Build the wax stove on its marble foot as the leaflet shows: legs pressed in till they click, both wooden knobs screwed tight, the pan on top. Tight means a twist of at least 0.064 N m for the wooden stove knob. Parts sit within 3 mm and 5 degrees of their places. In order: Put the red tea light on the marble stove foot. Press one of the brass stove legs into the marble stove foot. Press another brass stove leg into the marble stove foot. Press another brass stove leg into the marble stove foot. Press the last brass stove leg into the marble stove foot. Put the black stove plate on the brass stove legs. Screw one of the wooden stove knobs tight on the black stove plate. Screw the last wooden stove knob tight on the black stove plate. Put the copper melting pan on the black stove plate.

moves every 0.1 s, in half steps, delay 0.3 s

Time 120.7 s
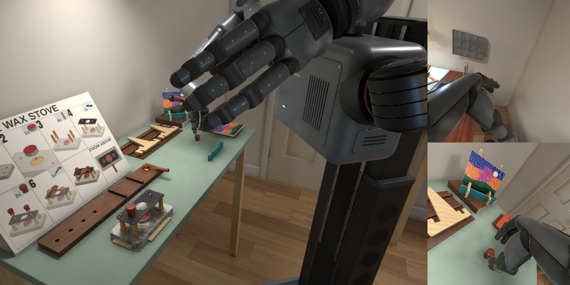C527 R483629538501600501524499597042t517518623i526575625m506576625r487540567e528515538 L498523332422561514521505598096t517513622i529394623m506393625r482393621e625503324

R502532500500500502500
R500534500t500503500i500497500m500496500
R500526500t500502500i500499500m500498500
R500512500t500506499i500497499m500497499r500500499
R502504500t500503500i500497500m500497500r500499500
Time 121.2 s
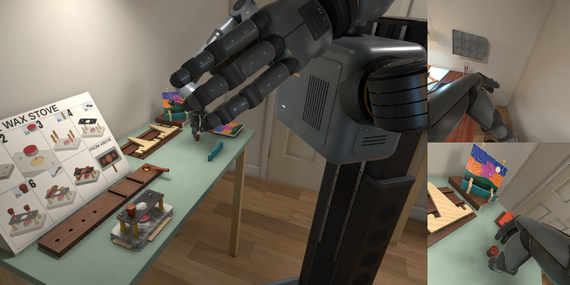C527 R483634538500600501524499597042t517518623i526575625m506576625r487540567e526517538 L498523332422561514521505598096t517513622i529394623m506393625r482393621e625503324

Rt500503500i500498500m500497499r500500499
Rt500500501m500498500r500500501
Rt500502500i500499500m500499500r500501500
Rt500506499i500497500m500497500r500500498
Rt500504500i500495500m500496500r500500501
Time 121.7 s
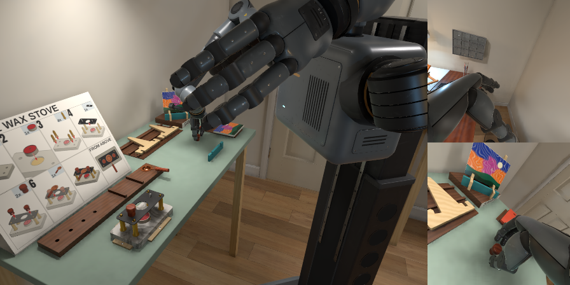C527 R483637538500600501524499597032t517523624i526572625m506571624r487540566e524520538 L498523332422561514521505598096t517513622i529394623m506393625r482393621e625503324

Rt500508500i499491500m500491500r500500501
Rt500501500i500499500m500499500r500500501
Rt500506499i500497499m500497499r500500498
Rt501510497i500496498m500497498r500500497
Rm500495498r500500497
Rt501509498i500495499r500500497
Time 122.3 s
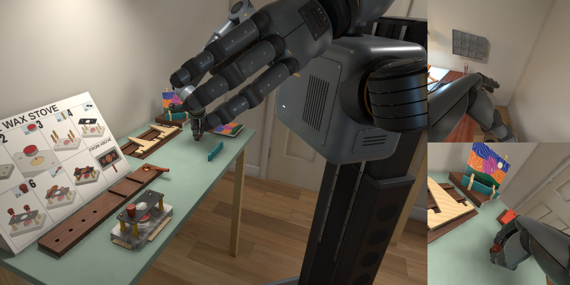C527 R483637538500600501524499597021t517529623i525566625m506565624r487540567e524520538 L498523332422561514521505598096t517513622i529394623m506393625r482393621e625503324

Rr500500497
Rm500496499r500500497
Ri500494499r500500497
Rm500495499
R500498500t501509498r500501497
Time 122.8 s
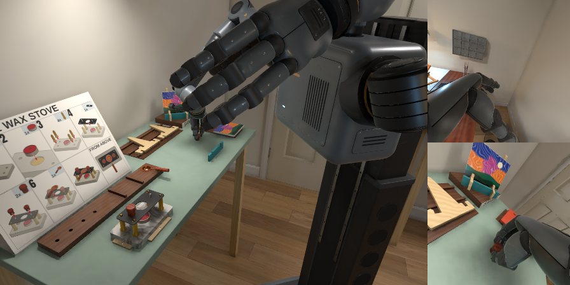C527 R483637538500600501524499597017t517531623i525565624m506564624r487541562e524520538 L498523332422561514521505598096t517513622i529394623m506393625r482393621e625503324

R499488498500498500500
R498476493500494500500
R494468474500486500500t501510497r500501499
R490468448500476500500
R485472420500462500500
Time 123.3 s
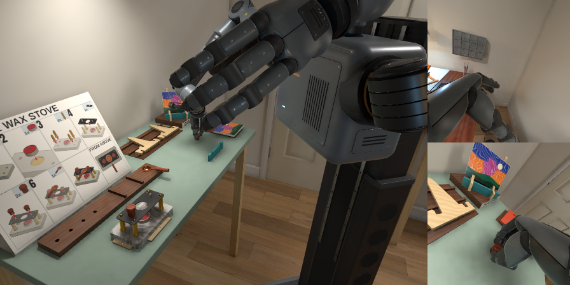C527 R483635537500600500523500597017t517531623i525565624m506564624r487541558e524519538 L498523332422561514521505598096t517513622i529394623m506393625r482393621e625503324

R480478400500452500500
R478484391500444500500
R477488387500438500500
R479488387500434500500
R479488387500432500500e465524493
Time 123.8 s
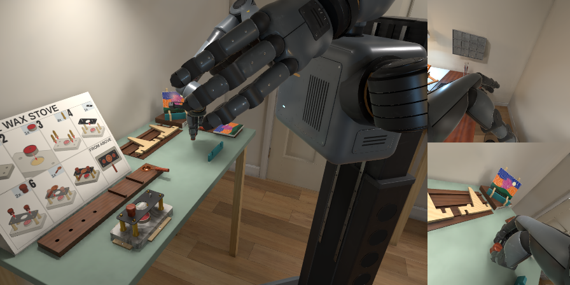C527 R480628521500600500495500600017t517531623i525565625m506564624r486542557e525517538 L498523332422561514521505598096t517513622i529394623m506393625r482393621e625503324

R479488387500430500500e460522488
R477488389500428502500e466524489
R478488389498428501500e470524488
R479488387498428500500e465522485
R477488387500426500500e461520482
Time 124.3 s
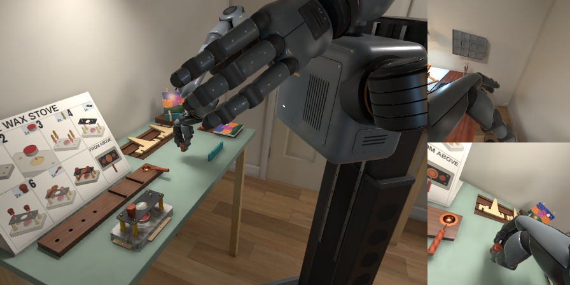C527 R473625487501600501431500573017t517531623i525565625m506564624r486542557e515524536 L498523332422561514521505598096t517513622i529394623m506393625r482393621e625503324

R477488387500428500500
R477488387498430500500
R477488387498432500500
R477488387498436500500
R477488389498440501500
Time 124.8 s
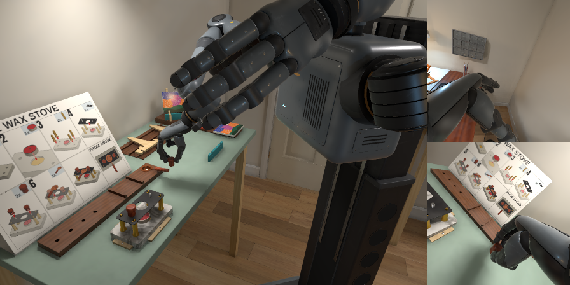C527 R467622459501600501402500519017t517531623i525565625m506564624r486542557e505531531 L498523332422561514521505598096t517513622i529394623m506393625r482393621e625503324

R479488394498446500500
R481490404498456500500
R484496426498468500500e465512460
R490500450498480500500e475504469
R494500476
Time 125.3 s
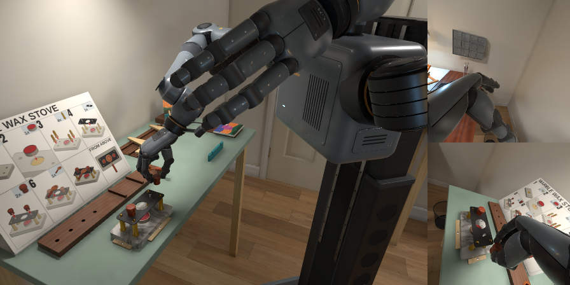C527 R461619428500600501408501460017t517531623i525565625m506564624r486542557e492537520 L498523332422561514521505598096t517513622i529394623m506393625r482393621e625503324

R498500493498498500500
hold
hold
hold
hold
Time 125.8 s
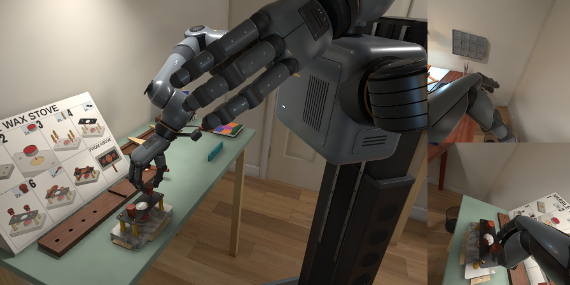C527 R459618416500600501417500445017t517531623i525565625m506564624r486542557e486539513 L498523332422561514521505598096t517513622i529394623m506393625r482393621e625503324

R501502504
R500506506
R501508504
R500508500
R500508500
R500508500
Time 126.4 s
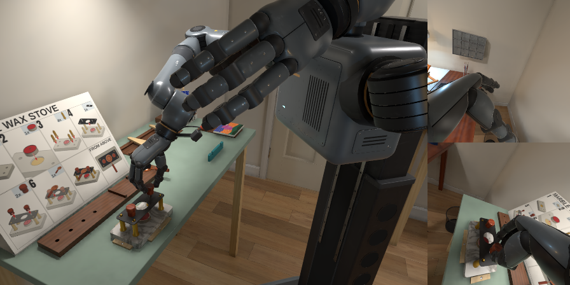C527 R459619417500600501417501445017t517531623i525565625m506564624r486542557e486539514 L498523332422561514521505598096t517513622i529394623m506393625r482393621e625503324

R500508500
R500506500
R500504500
hold
R500500500500500498500
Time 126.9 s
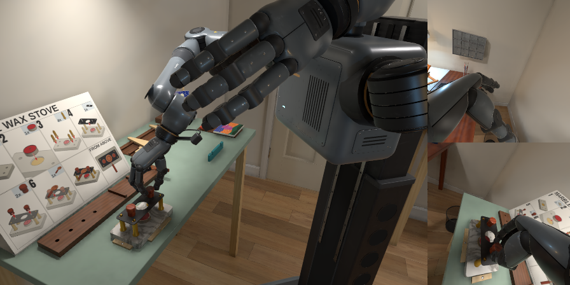C527 R459621416500600501417501445017t517531623i525565625m506564624r486542557e486540513 L498523332422561514521505598096t517513622i529394623m506393625r482393621e625503324

hold
hold
R500502500500522500500
R500502498500548500500
R500502498502578500500t501511497i500493498m500495498
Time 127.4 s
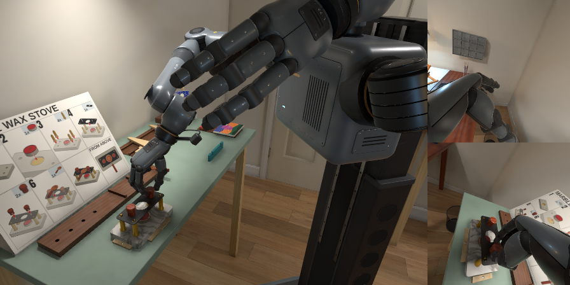C527 R459622416501600501417501445017t517531623i525565625m506563624r486542557e486541513 L498523332422561514521505598096t517513622i529394623m506393625r482393621e625503324

R499502496502602500500
R499502496502614500500
R499502496500616500500e466532397
R499502498502616500500e464488390
R497502497502616499500e469464393
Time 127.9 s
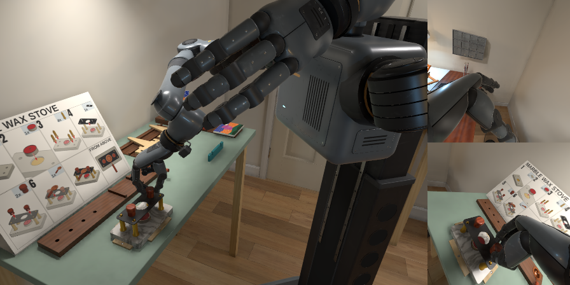C527 R459622416501600500400501508016t516531623i525564624m506563624r486542557e481549503 L498523332422561514521505598096t517513622i529394623m506393625r482393621e625503324

R496502499502616499500e479458402
R498502500502616499500e488454418
R498502501502616500500e493456428
R498502501502616500500e498462450
R496502501500616500500e500488475
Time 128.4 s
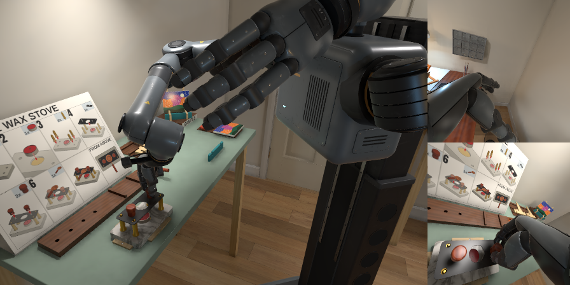C527 R458621416501600500461500592016t516531623i525564624m506563624r486542557e473546476 L498523332422561514521505598096t517513622i529394623m506393625r482393621e625503324

R496502501498616500500
R498502501498616500500
R497502503498616500500
R497502503498616500500
R499502504498616500500
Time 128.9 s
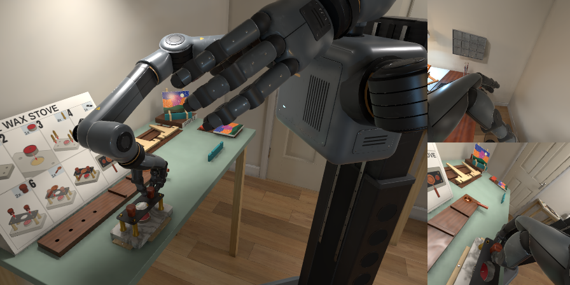C527 R458621416500600501565499576016t516531623i525564624m506563624r486542557e472541466 L498523332422561514521505598096t517513622i529394623m506393625r482393621e625503324

R499502504498616500500
R499502504498616500500
R500502502498618500500
R501502502498616500500
R501502502498616500500
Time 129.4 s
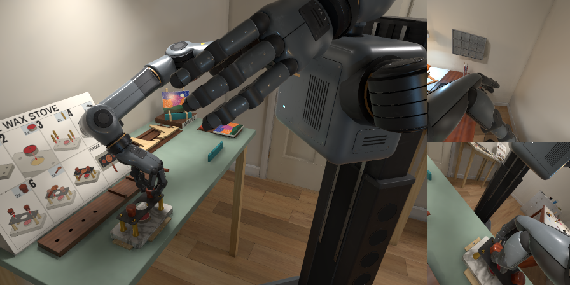C527 R458622416500600501597500478016t516531623i525564624m506563624r486542557e474549485 L498523332422561514521505598096t517513622i529394623m506393625r482393621e625503324

R501502502498612500500
R502502500498586500500
R500502500498554500500t502508498i500495499m500496499
R500500498498524500500t501503500i500499500m500499500
Rt500499500i500501500m500501500
